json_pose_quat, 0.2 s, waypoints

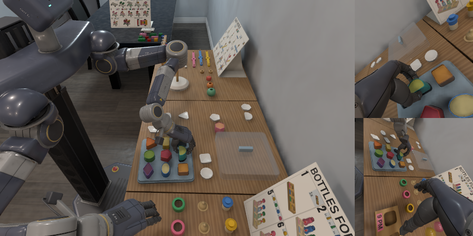R 400 -361 212, 0 0 -100, 50 86 0, 96, tips 15 -12 123, 21 106 124, 4 106 125, -13 107 122, -28 104 102. L 454 18 60, 0 0 -100, -97 -26 0, 27, tips 16 -25 124, 24 -67 125, 7 -67 125, -10 -43 56, -22 -41 51. Camera 564 -514 759, -17 71 -68, 97 22 -2
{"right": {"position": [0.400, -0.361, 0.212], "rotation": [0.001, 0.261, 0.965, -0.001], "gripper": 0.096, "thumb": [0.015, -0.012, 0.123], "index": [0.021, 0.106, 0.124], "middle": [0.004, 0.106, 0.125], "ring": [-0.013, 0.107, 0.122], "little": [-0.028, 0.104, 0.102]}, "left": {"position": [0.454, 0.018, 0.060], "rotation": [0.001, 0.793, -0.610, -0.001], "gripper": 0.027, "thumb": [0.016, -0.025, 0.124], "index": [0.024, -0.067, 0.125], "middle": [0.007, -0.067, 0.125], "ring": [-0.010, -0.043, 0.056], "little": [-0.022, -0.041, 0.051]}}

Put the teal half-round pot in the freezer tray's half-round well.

{"left": {"position": [0.455, 0.017, 0.057], "rotation": [-0.002, 0.797, -0.604, -0.005], "gripper": 0.012, "thumb": [0.018, -0.043, 0.120], "index": [0.023, -0.057, 0.123], "middle": [0.006, -0.059, 0.122], "little": [-0.021, -0.041, 0.051]}}
